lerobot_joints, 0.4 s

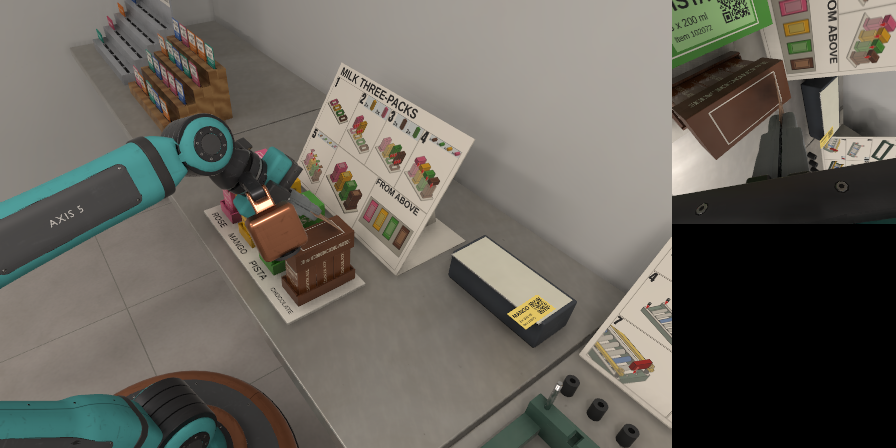R joints -14 -42 130 -27 53 116, 389 1 189, 70 -19 -69, 71 2 71, 0. Base. Camera 80 -555 694, 42 64 -64, 84 -54 0
{"j1.pos": -14.4, "j2.pos": -42.4, "j3.pos": 130.0, "j4.pos": -26.9, "j5.pos": 53.3, "j6.pos": 116.3, "grip.pos": 0, "forward.pos": 0.0, "left.pos": 0.0, "turn_left.pos": 0.0}

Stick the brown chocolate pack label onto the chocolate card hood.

{"j1.pos": -14.8, "j2.pos": -43.0, "j3.pos": 131.4, "j4.pos": -27.0, "j5.pos": 52.6, "j6.pos": 116.9, "grip.pos": 2, "forward.pos": 0.1, "left.pos": -0.1, "turn_left.pos": 0.0}
